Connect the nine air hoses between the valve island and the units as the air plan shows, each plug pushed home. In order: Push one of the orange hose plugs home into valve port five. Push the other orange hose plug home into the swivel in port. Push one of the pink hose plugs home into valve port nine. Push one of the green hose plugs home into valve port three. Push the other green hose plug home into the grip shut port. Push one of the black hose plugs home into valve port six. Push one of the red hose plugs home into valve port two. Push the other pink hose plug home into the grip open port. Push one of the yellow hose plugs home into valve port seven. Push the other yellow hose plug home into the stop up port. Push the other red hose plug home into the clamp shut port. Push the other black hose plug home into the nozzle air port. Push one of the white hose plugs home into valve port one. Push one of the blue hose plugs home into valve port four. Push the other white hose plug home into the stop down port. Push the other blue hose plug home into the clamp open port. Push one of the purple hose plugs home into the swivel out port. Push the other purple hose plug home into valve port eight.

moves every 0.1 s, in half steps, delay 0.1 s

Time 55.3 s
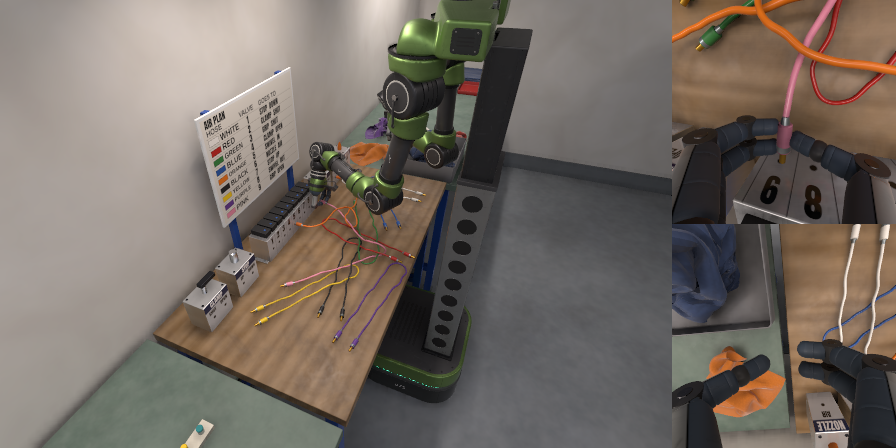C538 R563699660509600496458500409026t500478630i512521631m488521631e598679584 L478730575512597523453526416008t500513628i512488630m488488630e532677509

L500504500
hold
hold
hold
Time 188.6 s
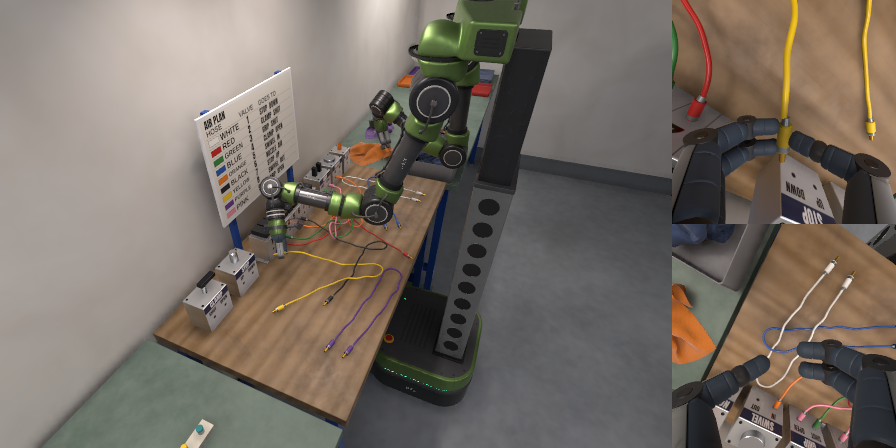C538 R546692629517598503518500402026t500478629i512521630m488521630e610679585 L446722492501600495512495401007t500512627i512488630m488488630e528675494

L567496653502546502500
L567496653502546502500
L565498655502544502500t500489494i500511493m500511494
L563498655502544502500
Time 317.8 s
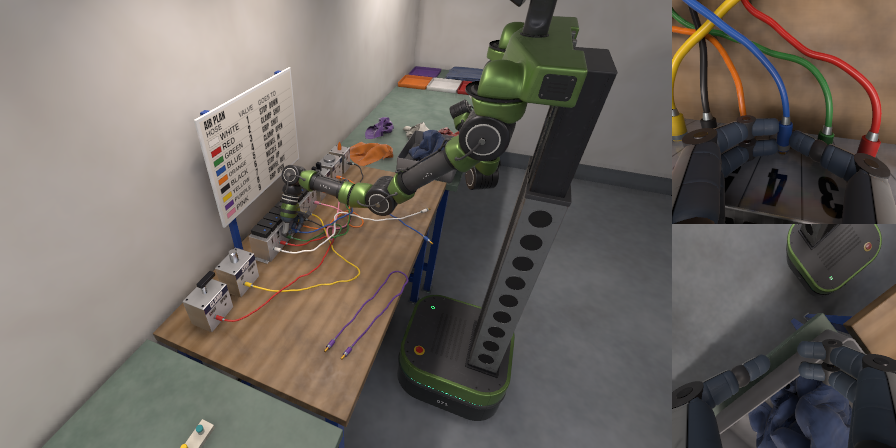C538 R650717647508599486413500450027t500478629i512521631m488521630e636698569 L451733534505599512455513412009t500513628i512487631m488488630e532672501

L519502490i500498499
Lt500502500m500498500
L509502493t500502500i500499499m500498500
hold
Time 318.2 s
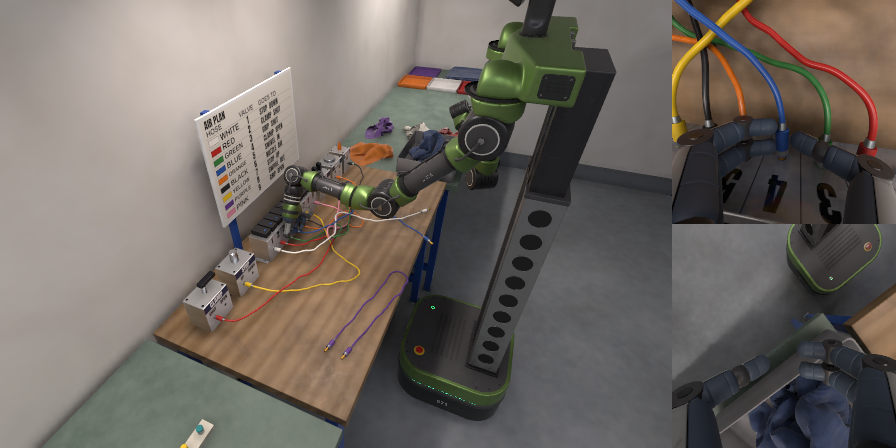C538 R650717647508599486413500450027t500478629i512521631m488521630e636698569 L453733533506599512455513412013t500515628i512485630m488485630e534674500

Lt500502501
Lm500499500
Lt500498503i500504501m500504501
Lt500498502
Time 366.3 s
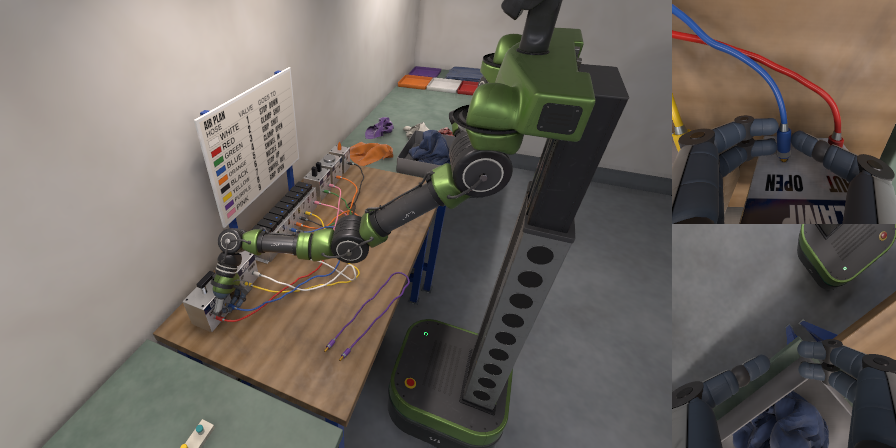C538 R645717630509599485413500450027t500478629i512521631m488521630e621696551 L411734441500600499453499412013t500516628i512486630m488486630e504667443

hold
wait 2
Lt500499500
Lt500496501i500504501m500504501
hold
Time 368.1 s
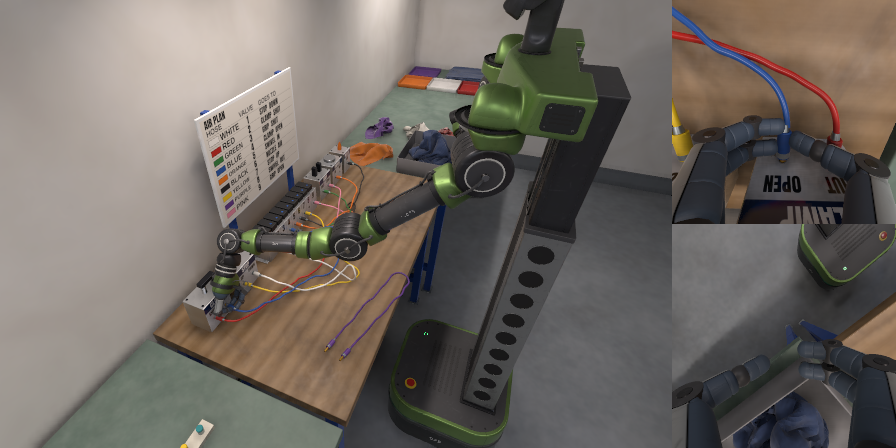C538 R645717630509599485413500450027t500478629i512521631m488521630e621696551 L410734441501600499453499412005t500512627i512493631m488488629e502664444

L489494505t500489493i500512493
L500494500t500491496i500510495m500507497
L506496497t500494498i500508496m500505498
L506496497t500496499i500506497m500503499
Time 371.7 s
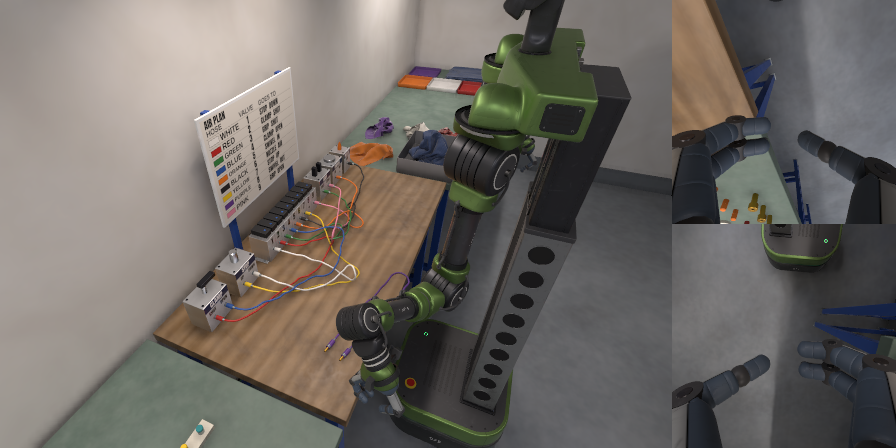C538 R690717607496599484403500525027t500478629i512521631m488521630e633695553 L516721356493599490575498434026t500522630i512479631m488479630e566698426

L549502460496482499500
L526502479
hold
hold
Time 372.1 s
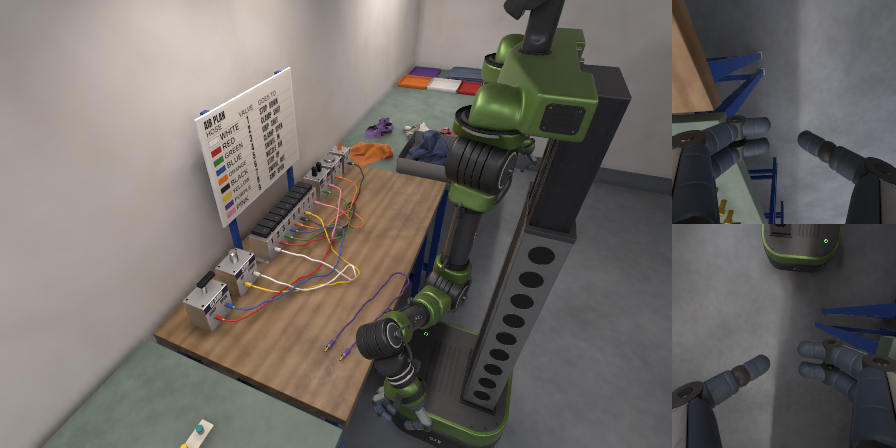C538 R690717607496599484403500525027t500478629i512521631m488521630e633695553 L526721347495599487583497444026t500522630i512479631m488479630e567698425

hold
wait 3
R502500502 L500500498
hold
hold
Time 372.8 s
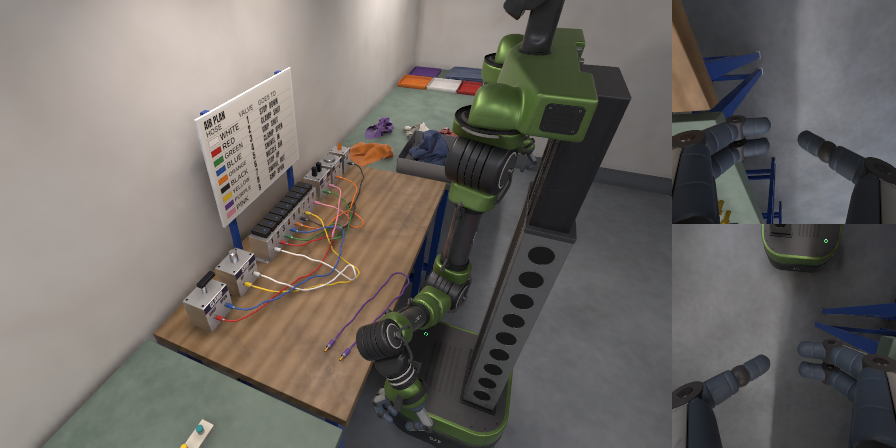C538 R690717607496599484403500525027t500478629i512521631m488521630e633695553 L526722347496599487583496444026t500522630i512479631m488479630e567698425

hold
L500502500
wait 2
B502498500
B509492500
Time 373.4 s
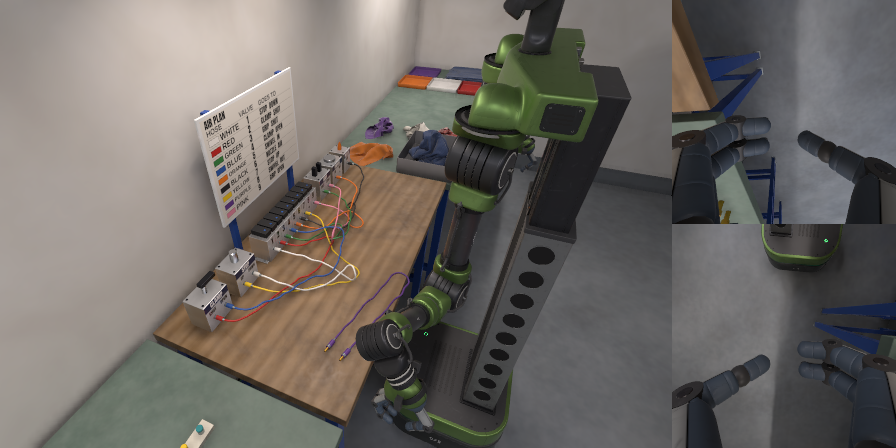C538 R690717608496599484403500525027t500478629i512521631m488521630e633694554 L526722347496599487583496444026t500522630i512479631m488479630e567698425

B519484500
B529476500
B537469500
B543463500
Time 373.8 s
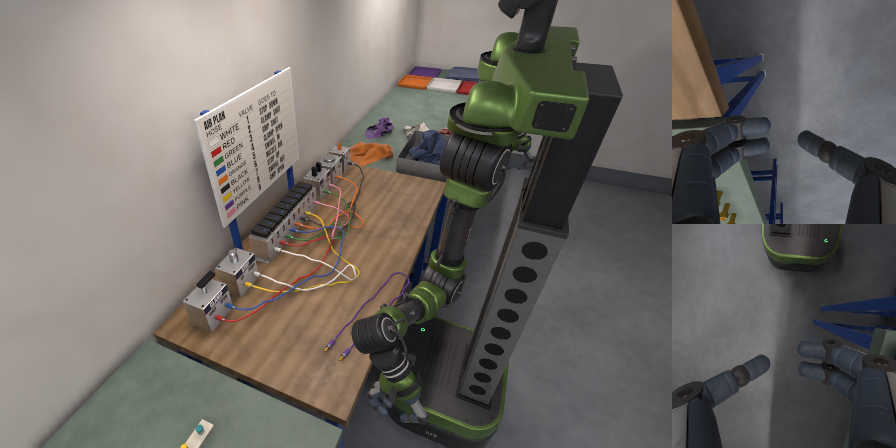C538 R687716615496599485403500526027t500478629i512521631m488521630e630694562 L523722354495599487583497444026t500522630i512479631m488479630e563698433

B548459500
L500498500 B551457500
B551457499
B549459499
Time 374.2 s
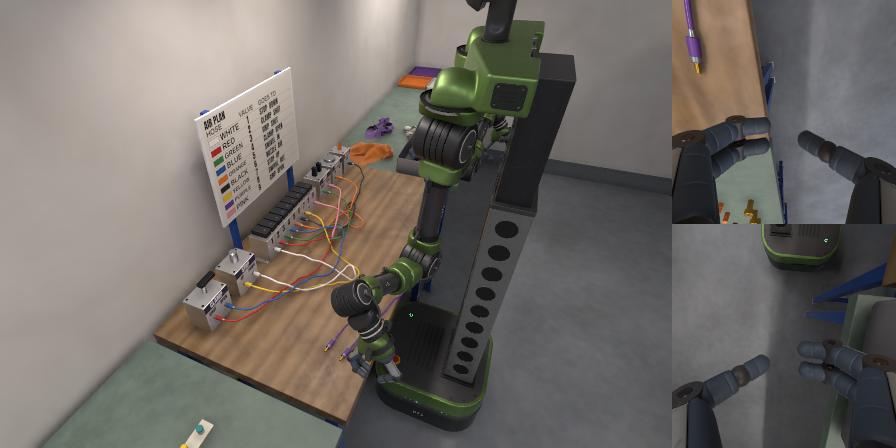C538 R676717639496599484403500525027t500478629i512521631m488521630e619694585 L512722378496599487583496444026t500522630i512479631m488479630e553698456

B545462500
B540467500
B532473500
B523481500
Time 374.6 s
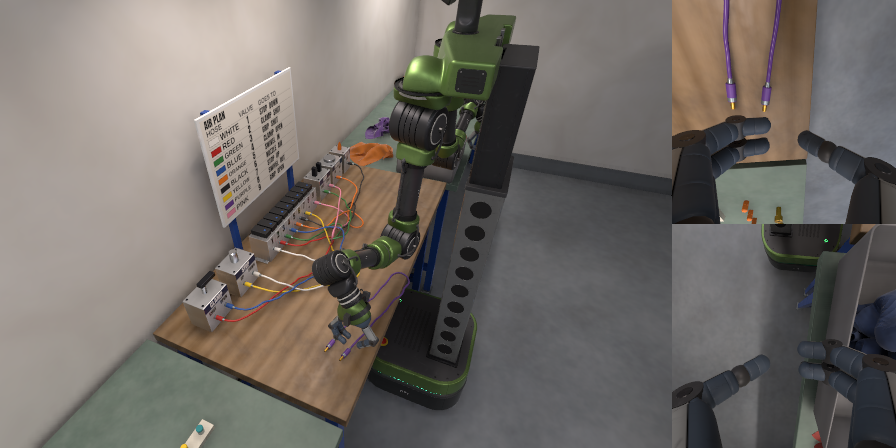C538 R665717662496599484403501526027t500478629i512521631m488521630e609694607 L501721402496599486583496444026t500522630i512479631m488479630e542698479

B513489500
hold
hold
hold
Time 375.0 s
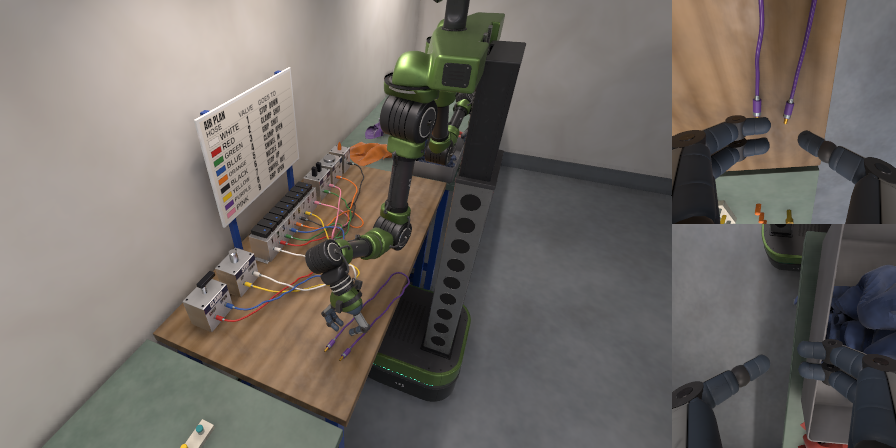C538 R661717670496599484403501526027t500478629i512521631m488521630e605694615 L497721409496599486583496444026t500522630i512479631m488479630e538698486

hold
hold
L492498513502502500500
L483502524506504499500
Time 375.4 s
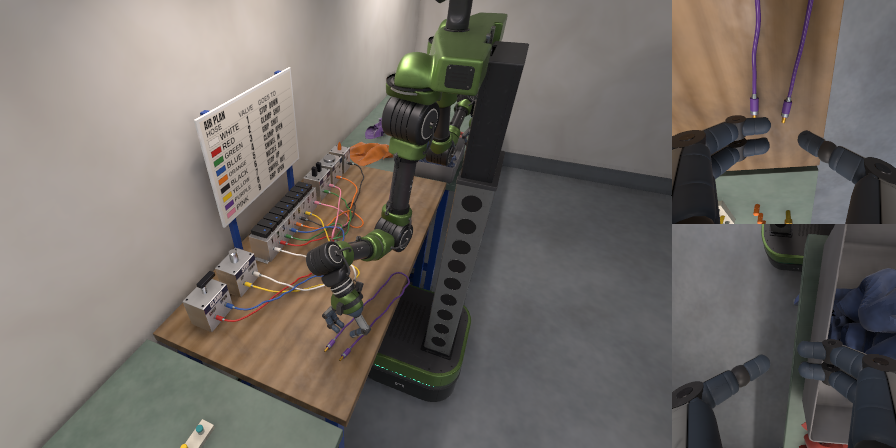C538 R662717669496599484403500526027t500478629i512521631m488521630e605694615 L498722408496599487583496444026t500522630i512479631m488479630e538698486

L470512538512508497500
L463522545516510496500
L467538540518508496500
L478548531515504494500
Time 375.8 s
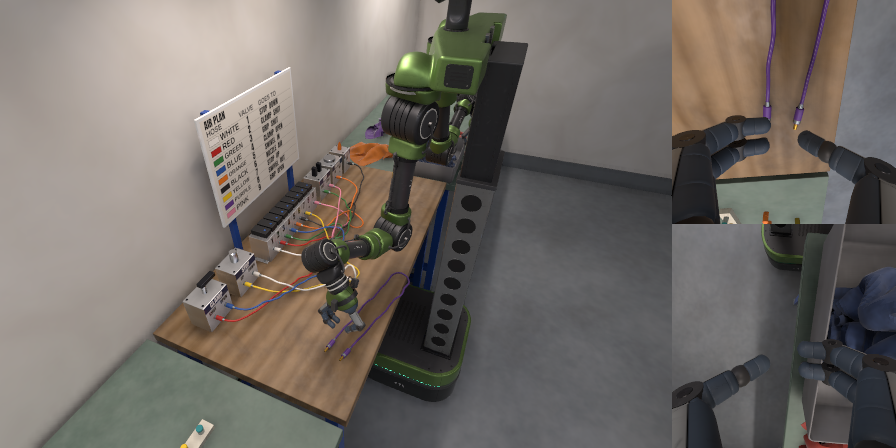C538 R662717669496599484403500526027t500478629i512521631m488521630e605694615 L494723414497600491581498441026t500522630i512479631m488479630e538698486

L488546518511498495500
L495536507507496495500
L498522500506496497500
hold
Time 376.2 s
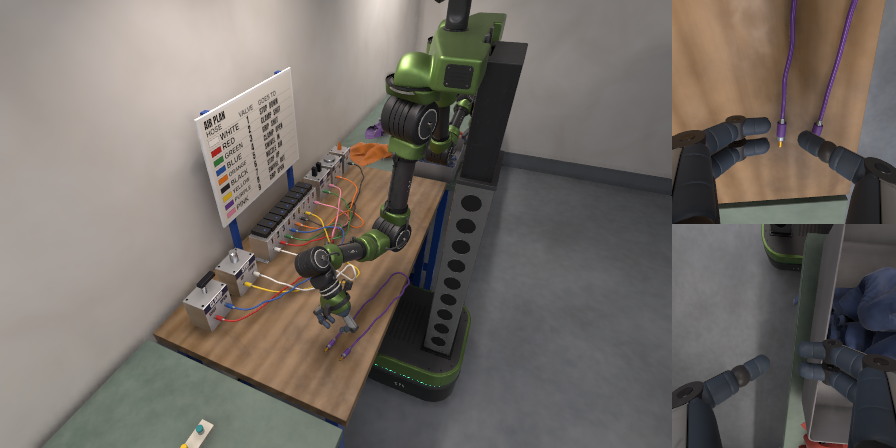C538 R662717669496599484403500526027t500478629i512521631m488521630e605694615 L491730418500600498581499441026t500522630i512479631m488479630e537697486

hold
hold
hold
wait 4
L492520487498502498500
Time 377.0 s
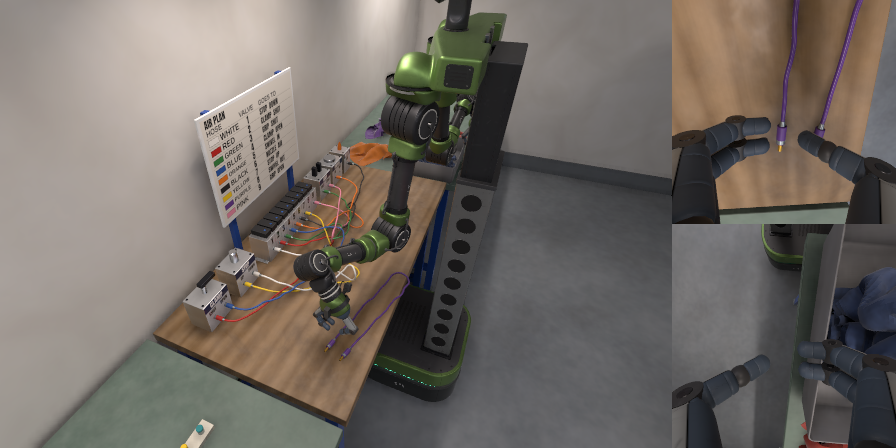C538 R662717669496599484403500526027t500478629i512521631m488521630e605694615 L491731418500600500581500441026t500522630i512479631m488479630e536697485

L483542478498502496500
L478556470498502496500
L478556472498502496500
L483548480
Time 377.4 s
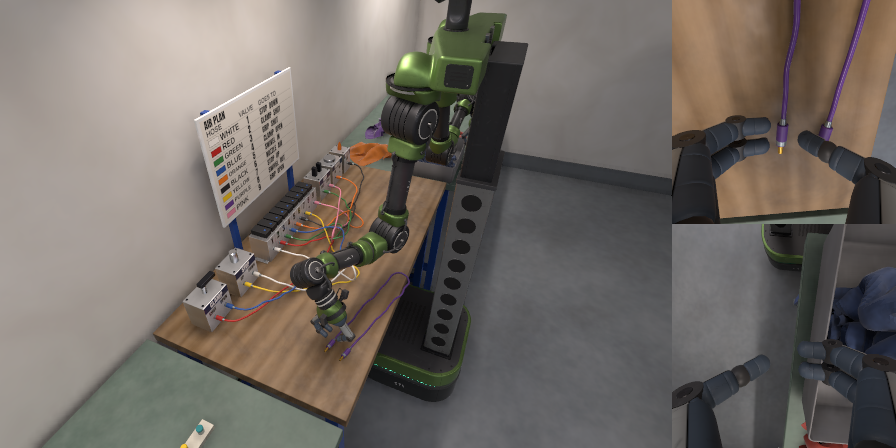C538 R662717669496599484403500526027t500478629i512521631m488521630e605694615 L488737415502600499580498441026t500522630i512479631m488479630e535697484

L491538489
L497524494
hold
L500506500
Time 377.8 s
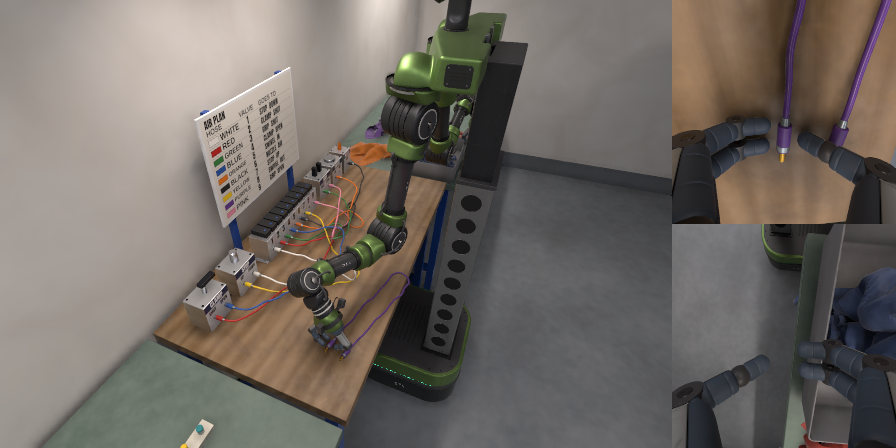C538 R662717669496599484403500526027t500478629i512521631m488521630e605694615 L487743413503600498580497440026t500522629i512479630m488479630e533697483

L500506500
hold
hold
Lt500496500i500505500m500505500
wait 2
Lt500496501i500504501m500504501
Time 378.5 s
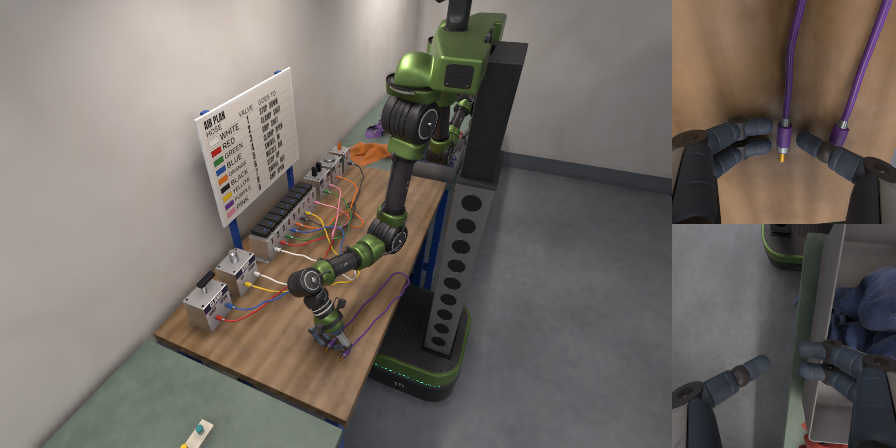C538 R662717669496599484403500526027t500478629i512521631m488521630e605694615 L487743412503600498580496440021t500520629i512482630m488482630e533697483

Lt500496501i500504501m500504501
Lt500496501i500504501m500505501
Lt500496501i500505500m500505500
Lt500500501i500501500m500505500
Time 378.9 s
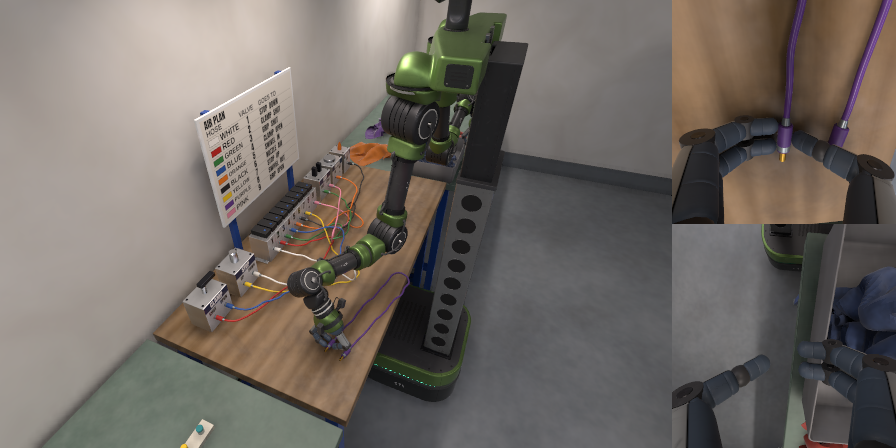C538 R662717669496599484403500526027t500478629i512521631m488521630e605694615 L487743412503600498580497440012t500516629i512486631m488486631e533697483

L502496500t500495498i500504498m500503498
L502478500500502500500t500490493i500507495m500507495
L500442500496504502500t500486490i500511493m500510493
L498396500493506505500
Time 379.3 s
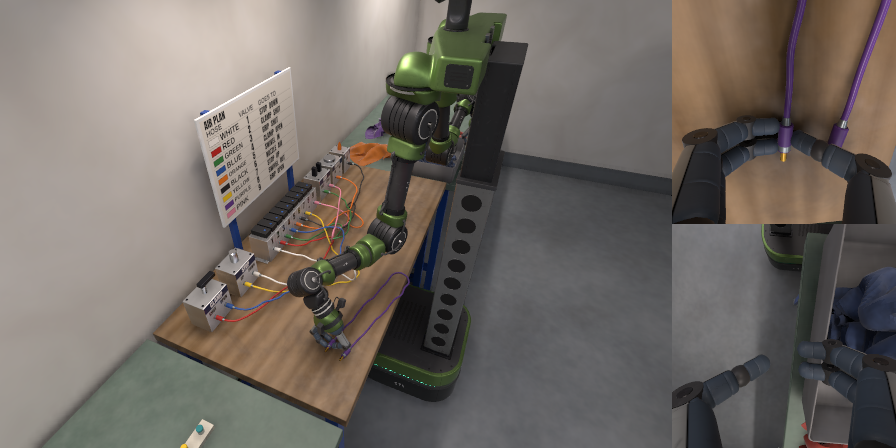C538 R662717669496599484403500526027t500478629i512521631m488521630e605695615 L487742413503600498580497440009t500514629i512488631m488488631e533697483

L490370513489514507500i500511494m500511494
L480364535489526509500t500488493
L467378560489538509500t500489494
L460392582491548507500
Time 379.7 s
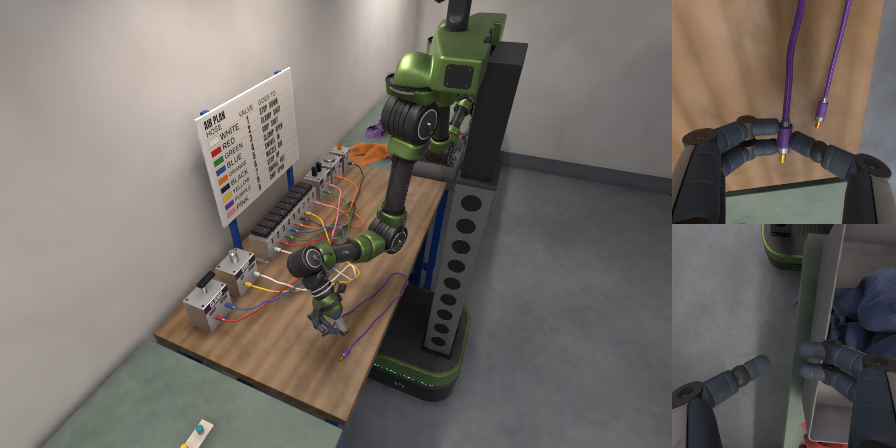C538 R662717669496599484403500526027t500478629i512521631m488521630e605694615 L485724414499600493576496435008t500512627i512488630m488488630e533697483

L457408596491552507500
L459422608493556507500
L464434617493556507500
L469446627495558505500
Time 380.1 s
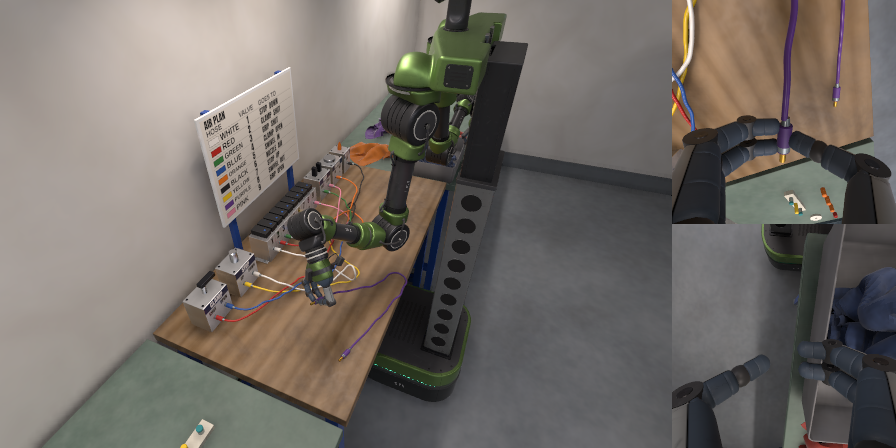C538 R662717669496599484403501526027t500478629i512521631m488521630e605694615 L478708428492599488556495417008t500513627i512488630m488488630e536698488

L474458634497558504500
L479470642498560502500
L482482645498560502500
L482490649500560502500
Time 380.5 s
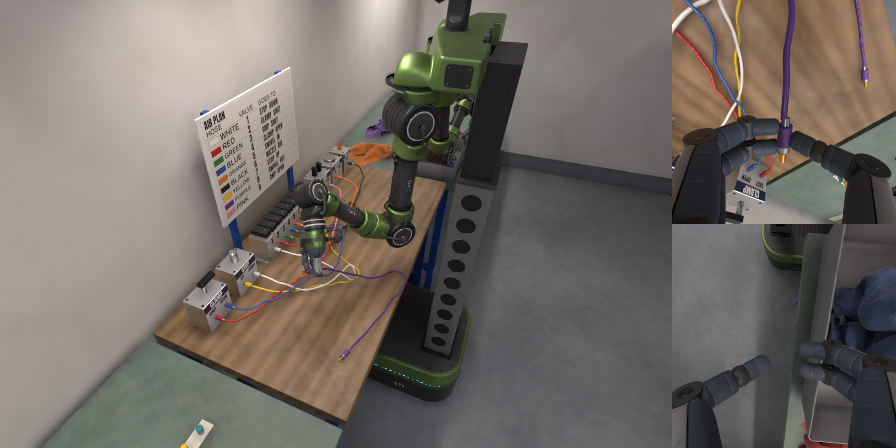C538 R662717669496599484403501526027t500478629i512521631m488521630e605694615 L473701449486598488527492404008t500513627i512488630m488488630e543698493

L480496652500558502500
L479500656502556502500
L480504662505554505500
L484508665509552507500
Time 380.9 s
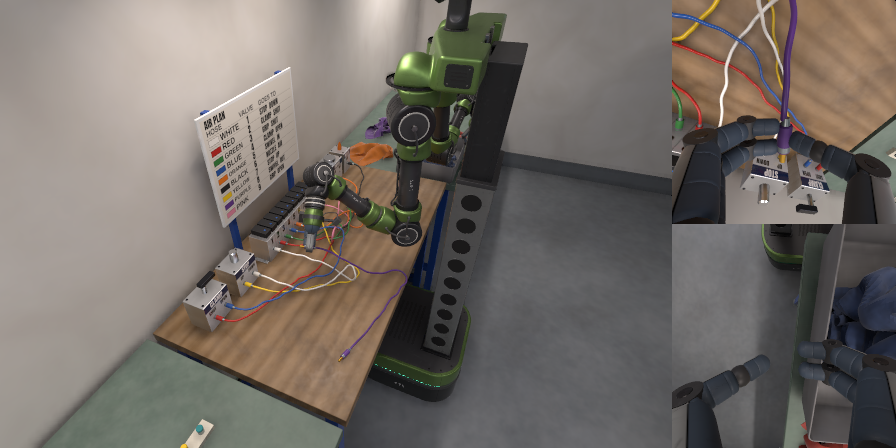C538 R662717669496599484403501526027t500478629i512521631m488521630e605694615 L470699473482598492496491401008t500513627i512488630m488488630e549698493

L494512668513550510500
L505514669517546510500
L521518669524540511500
L537522669527536509500
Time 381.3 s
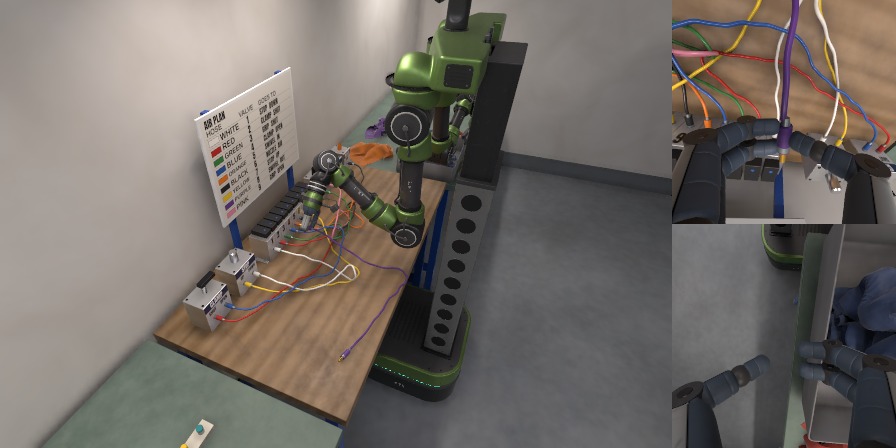C538 R662717669496599484403501526027t500478629i512521631m488521630e605694615 L468700500477597502469494405008t500513627i512488630m488488630e552698490

L551524667531532506500
L557522668535530504500
L559522672538526499500
L562526674538524495500
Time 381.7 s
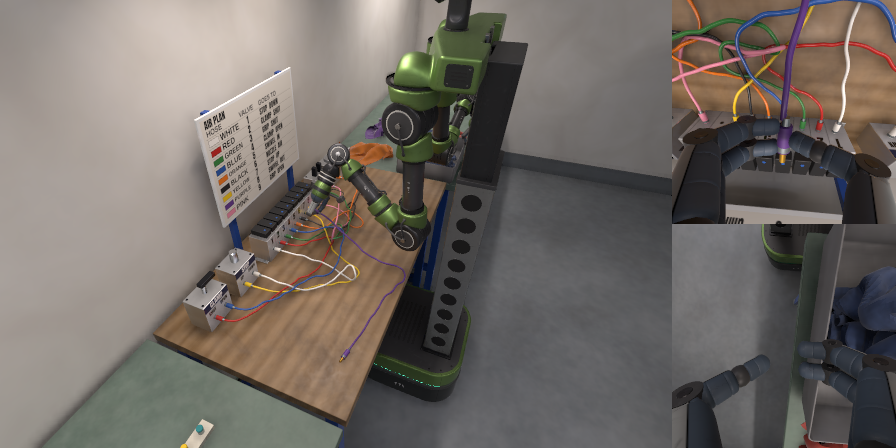C538 R662717669496599484403501526027t500478629i512521631m488521630e605694615 L475704527474594520452505413008t500513627i512488630m488488630e553697486

L562528678535522494500
L562528680531520490500
L561526682527518489500
L559524682523516487500t500489495i500511494m500512493
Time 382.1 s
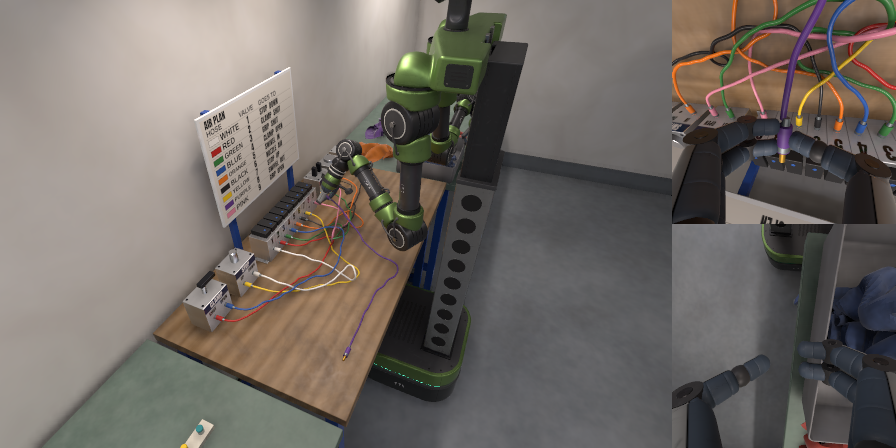C538 R662717669496599484403501526027t500478629i512521631m488521630e605694615 L484708556479589540442521422007t500513627i512488630m488488630e549698487

L557522682519514488500
L556522680514512486500
L554522681508512485500
L550524681502512486500
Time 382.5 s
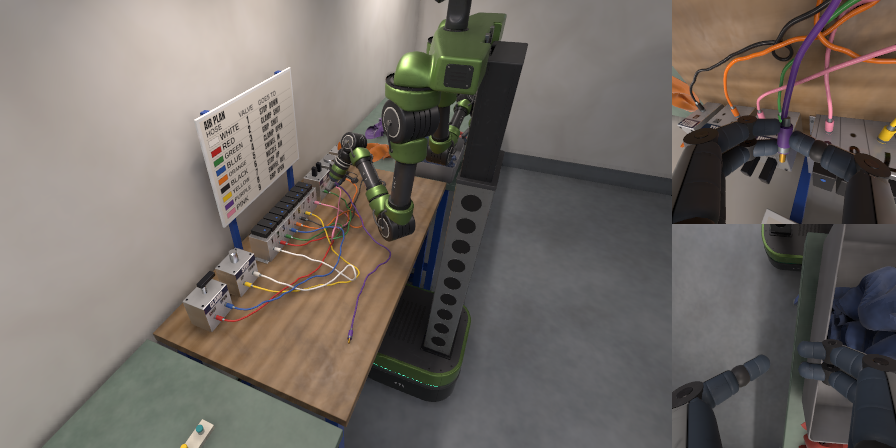C538 R662717669496599484403501526027t500478629i512521631m488521630e605694615 L493711585488586550437533429007t500513628i512489630m488489630e542698500

L548528681496510484500
L548534677490508483500
L545542666481502480500
L540554648473498481500
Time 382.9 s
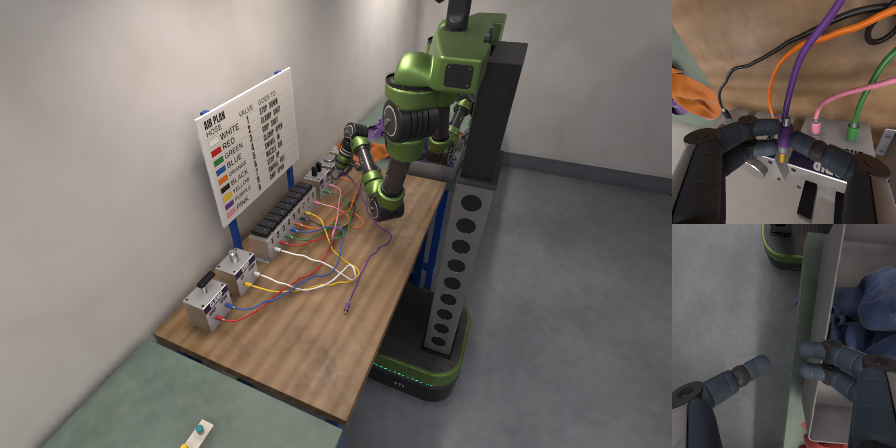C538 R662717669496599484403501526027t500478629i512521631m488521630e605694615 L502716614498587549436537433007t500513628i512489630m488489630e536693522

L529562621468492482500
L519568590464488482500
L510562561462482485500
L502554536460474489500
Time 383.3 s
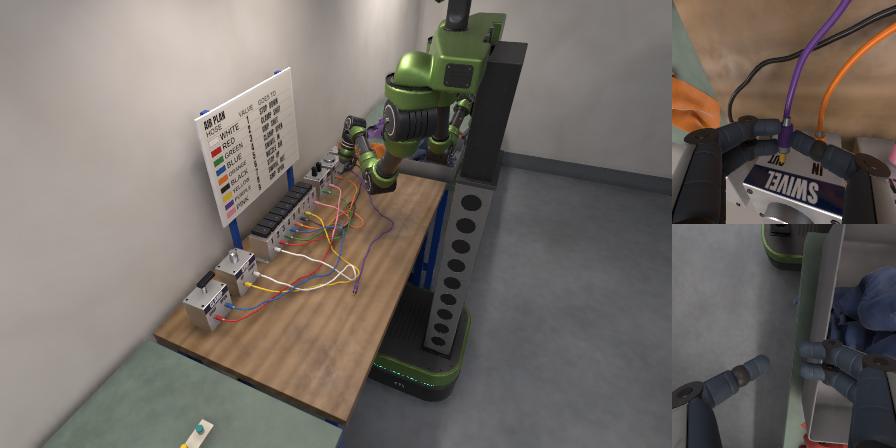C538 R662717669496599484403501526027t500478629i512521631m488521630e605695615 L507726635507594534441531426007t500513628i512489630m488489630e533681546

L498536518467474494500
L499520506478482499500
hold
hold
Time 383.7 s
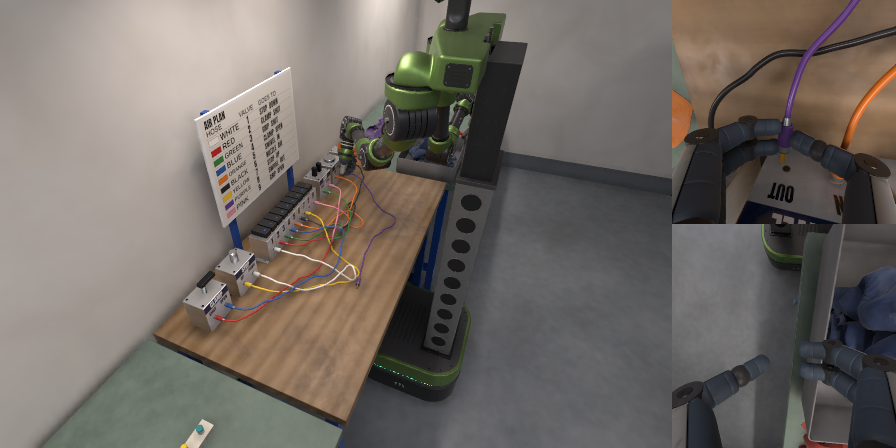C538 R662717669496599484403501526027t500478629i512521631m488521630e605695615 L507733640508598517452519414007t500513628i512489630m488489630e530667562

hold
hold
hold
hold
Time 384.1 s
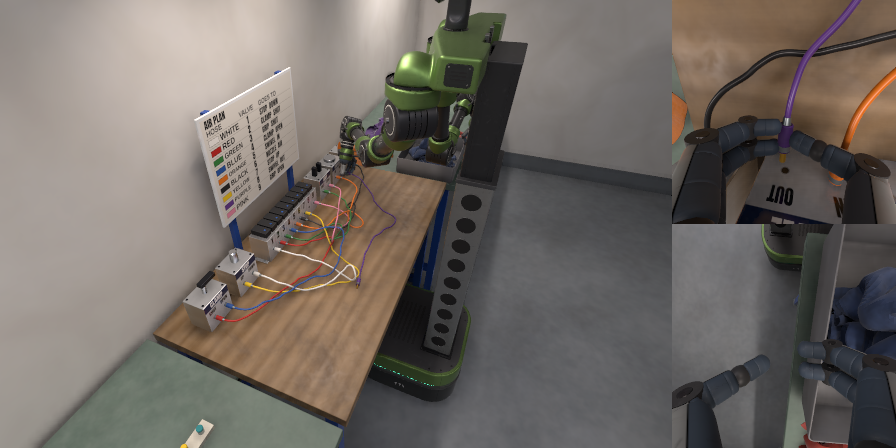C538 R662717669496599484403501526027t500478629i512521631m488521630e605695615 L507734640508599515453517413007t500513628i512489630m488489630e530666563

hold
hold
hold
hold
hold
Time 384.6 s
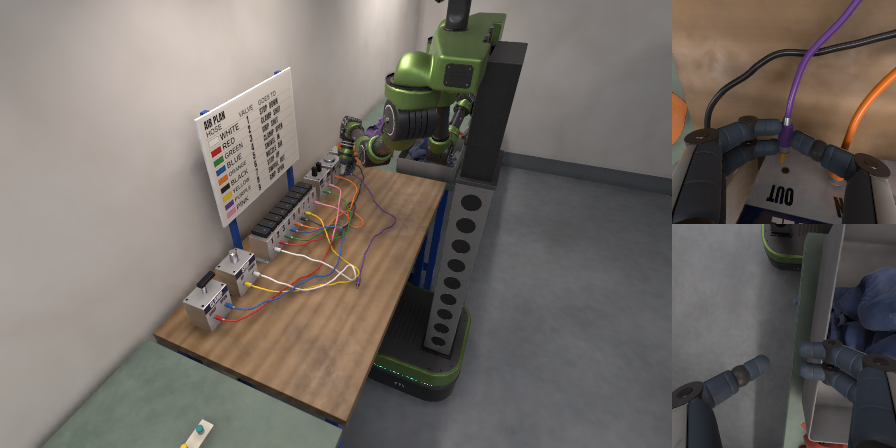C538 R662717669496599484403501526027t500478629i512521631m488521630e605695615 L507734640508599515453517413007t500513628i512489630m488489630e530666563

hold
hold
hold
hold
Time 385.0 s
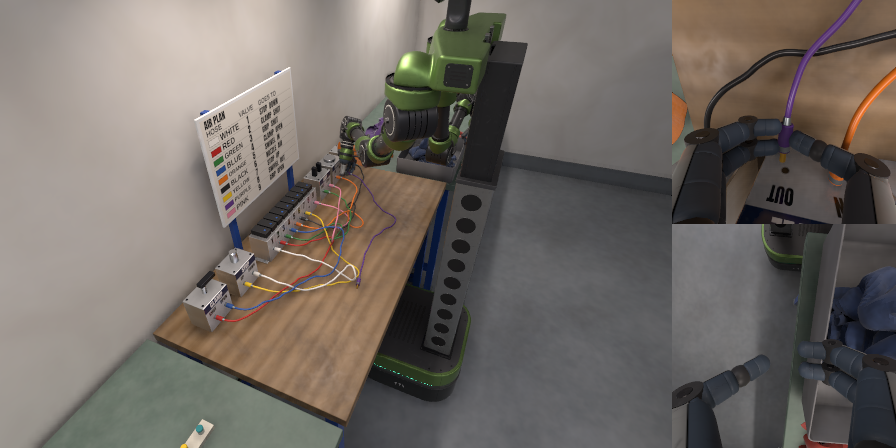C538 R662717669496599484403501526027t500478629i512521631m488521630e605695615 L507734640508599515453517413007t500513628i512489630m488489630e530666563

hold
hold
hold
hold
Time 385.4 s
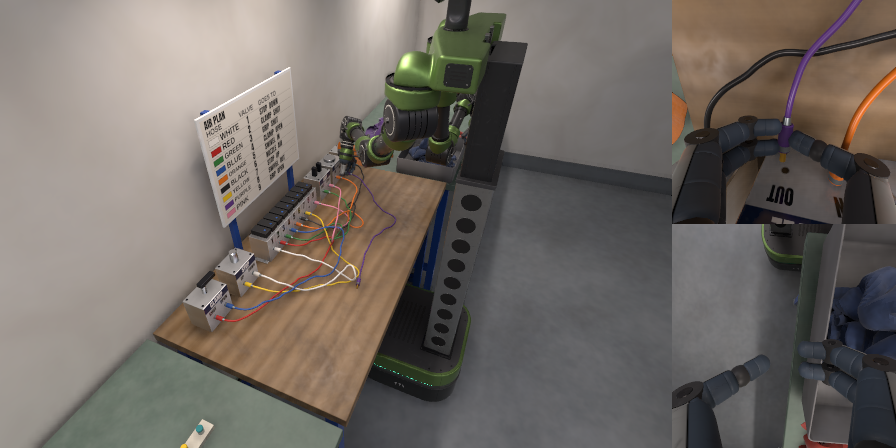C538 R662717669496599484403501526027t500478629i512521631m488521630e605695615 L507734640508599515453517413007t500513628i512489630m488489630e530666563

L494496497500498500500
L486494498500496500500
L482496498
L482498502
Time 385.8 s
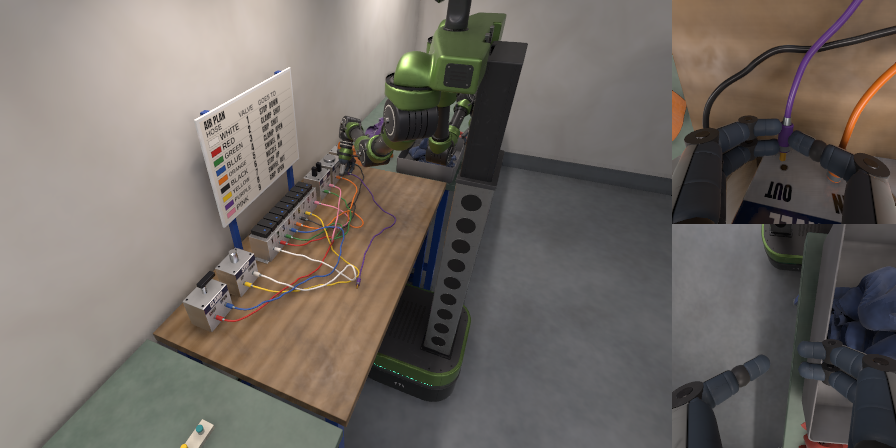C538 R662717669496599484403501526027t500478629i512521631m488521630e605695615 L506733640507599515454517413007t500513628i512489630m488489630e529665563

L484500504
L485498506
L483498506
L479498507
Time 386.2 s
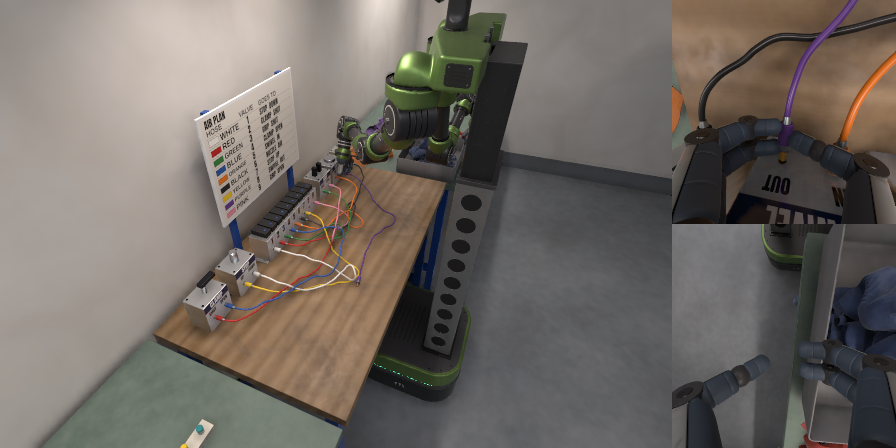C538 R662717669496599484403500526027t500478629i512521631m488521630e605695615 L504734641508599515455517412006t500512628i512489630m488489630e528663564

L479498507
L481498506502498500500
Lt500489493i500508496m500509495
Lt500493496i500505499m500505499
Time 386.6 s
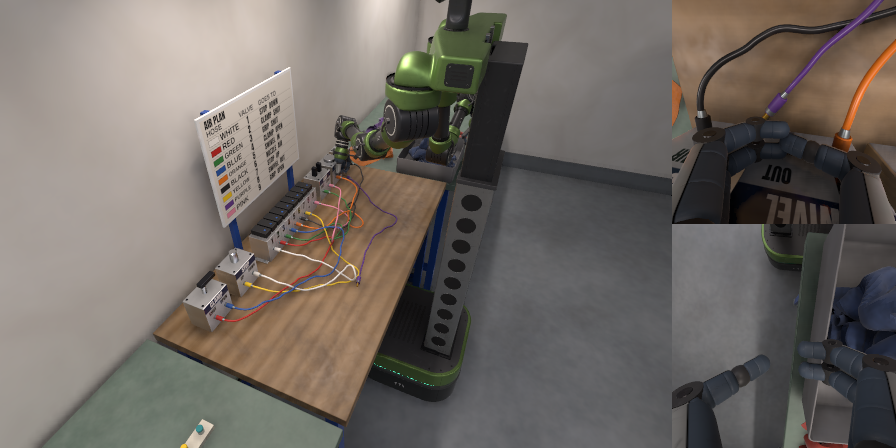C538 R662717669496599484403501526027t500478629i512521631m488521630e605695615 L502734642508599515455517412000t500504624i512496626m488497625e526661566

L501498496500500500500t500494497i500505499
Li500505499m500506499
Lt500494497i500506498
Lt500493496i500506498m500506498
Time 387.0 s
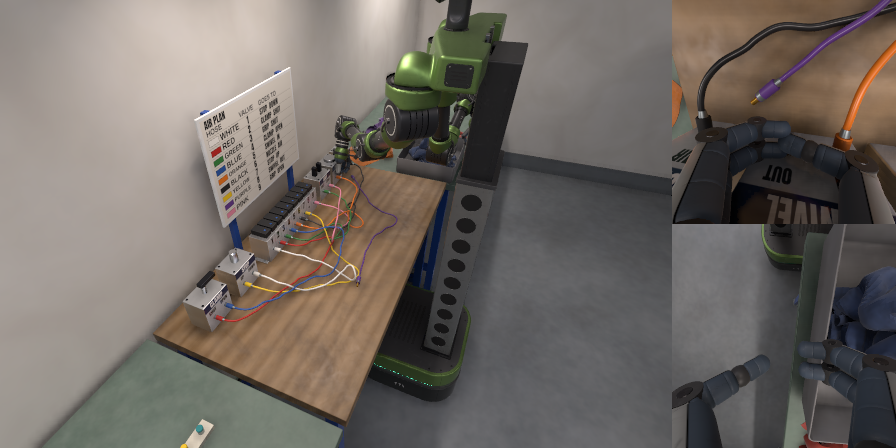C538 R662717669496599484403500526027t500478629i512521631m488521630e605695615 L502733642507599516455517413000t500503624i512497627m488498627e526661566

Lm500506498
Li500506497m500507497
L501498496500500500500t500496497i500503498m500504498
L501498496500502500500t500504501i500495501m500495501
L513498490500504500500t500513504i500489503m500487503
L524498485t500514504i500489502m500485503
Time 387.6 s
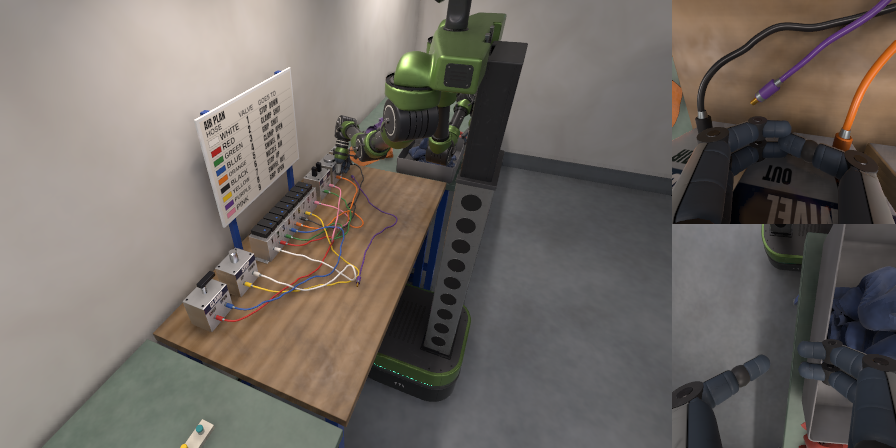C538 R662717669496599484403501526027t500478629i512521631m488521630e605695615 L502733642507599515454517413000t500504625i512497628m488497628e526661566

L528498484i500489502m500487502
Li500493501m500494501
L511498493
hold
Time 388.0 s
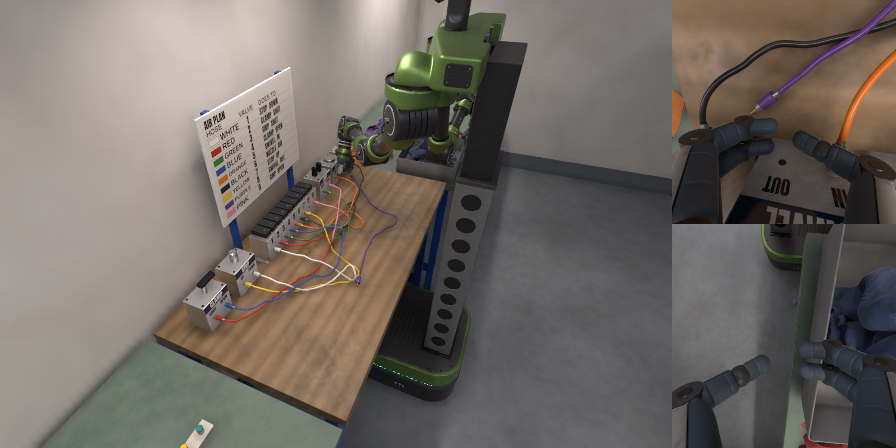C538 R662717669496599484403501526027t500478629i512521631m488521630e605695615 L505733640508599515453517413017t500517629i512485630m488483631e528665563

hold
L502498498
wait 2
L502496498
hold
L502496498
hold
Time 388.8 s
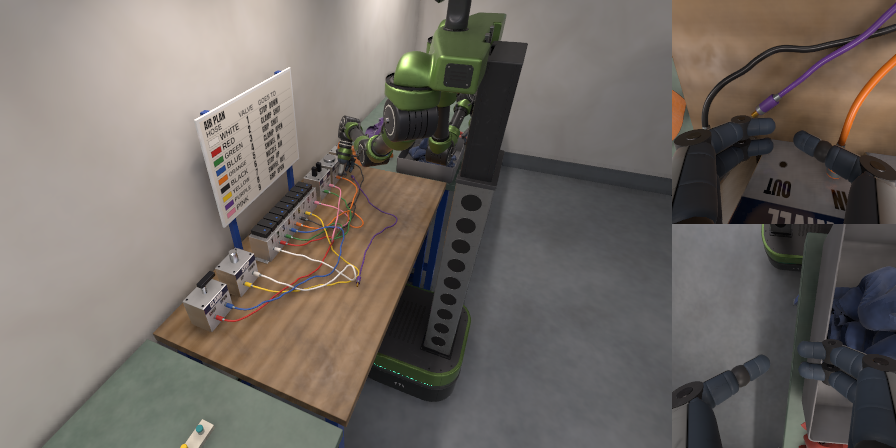C538 R662717669496599484403501526027t500478629i512521631m488521630e605695615 L506733640508599515453517413018t500518629i512483630m488483631e529665563

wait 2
L507492495500510500500t500502500i500498500m500498500
L518486496500522502500
L529482492497540506500
L537480491492556513500
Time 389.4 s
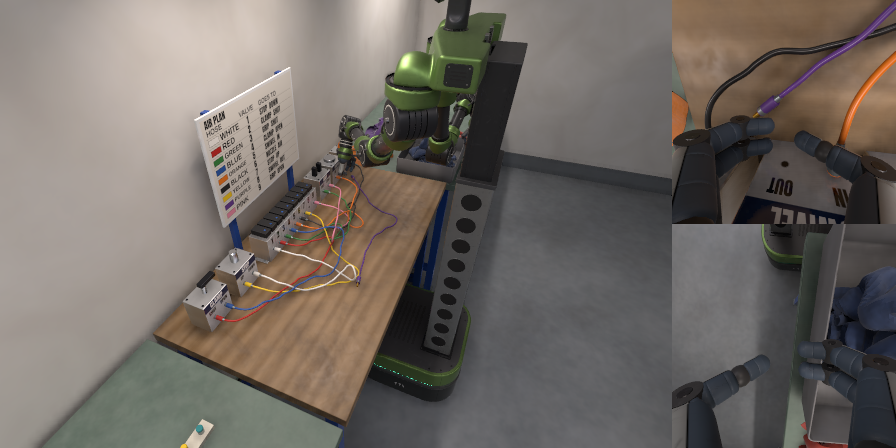C538 R662717669496599484403501526027t500478629i512521631m488521630e605695615 L507732640508599515450517415021t500519629i512482631m488482631e529666562

L542484495488572518500
L540490499489582522500
L534494500493576521500
L524496499494560517500
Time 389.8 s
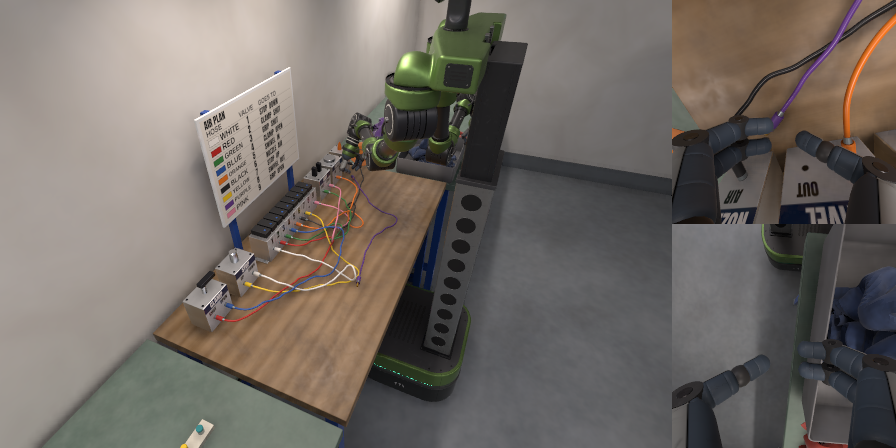C538 R662717669496599484403501526027t500478629i512521631m488521630e605695615 L512730639504600508422508438022t500520629i512481631m488481631e535669560

L514496498497538510500
hold
hold
L502500498
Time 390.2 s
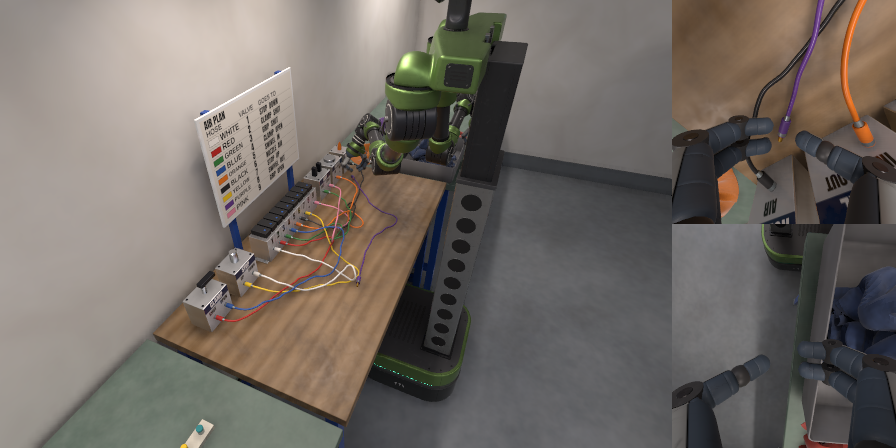C538 R662717669496599484403501526027t500478629i512521631m488521630e605695615 L515730640499600504408501461022t500520629i512481631m488481631e539672558

hold
hold
hold
L495514507500500502500m500501500
L490532515498502502500
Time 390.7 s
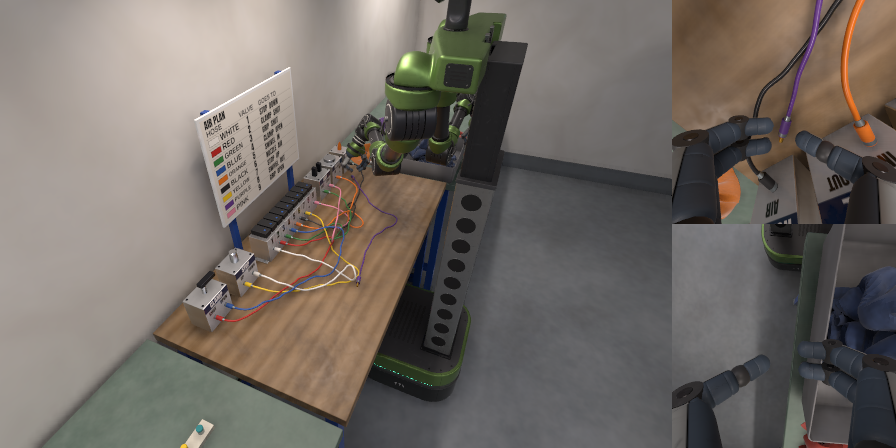C538 R662717669496599484403501526027t500478629i512521631m488521630e605695615 L515730640499600505408501461022t500520629i512481631m488481631e539672558

L486546520
L488550520498502502500
L494546513
L497538504
